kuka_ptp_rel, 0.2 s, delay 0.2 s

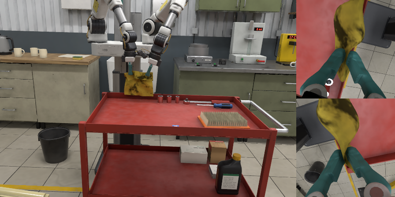R joints -25 37 15 112 -14 31 -40, 361 69 989, 0 4 -100, 100 -1 0, 2. L joints 57 43 49 130 -30 27 -78, 362 166 986, 0 -33 -94, -100 0 0, 2. Torso joints 783. Camera 1720 195 1252, -96 -2 -29, -3 100 3

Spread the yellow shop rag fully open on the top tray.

R: PTP_REL {A1 0.02, A2 0.05, A3 0.00, A4 -0.06, A5 0.01, A6 0.03, A7 -0.03}
R: GRIP(0.3)
L: PTP_REL {A1 -0.04, A2 0.04, A3 -0.02, A4 -0.07, A5 -0.01, A6 0.03, A7 0.00}
L: GRIP(0.4)
